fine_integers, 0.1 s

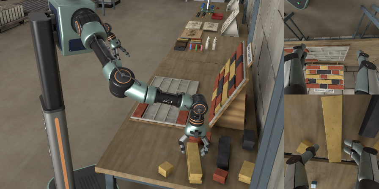R 377 -676 956, 0 0 -100, 87 -49 0, 65, tips 0 -42 146, 12 40 147, -12 40 146. L 422 271 1033, 35 -40 -85, 74 67 0, 126, tips 0 75 145, 12 -74 147, -12 -74 147. Base. Camera -251 -1508 1791, 37 80 -48, 91 -41 0
37661,-67556,95620,27064,15889,-25,6538,0,-4204,14579,1152,4046,14655,-1151,4041,14648,42236,27134,103254,10614,23888,-3078,12610,0,7514,14544,1152,-7406,14654,-1151,-7406,14654,0,0,0

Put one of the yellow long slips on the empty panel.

37646,-67618,95569,27072,15886,2,6594,0,-4234,14581,1151,4082,14657,-1152,4076,14650,42218,27025,103313,10617,23882,-3085,12610,0,7516,14544,1151,-7410,14652,-1151,-7410,14652,14,32,-1
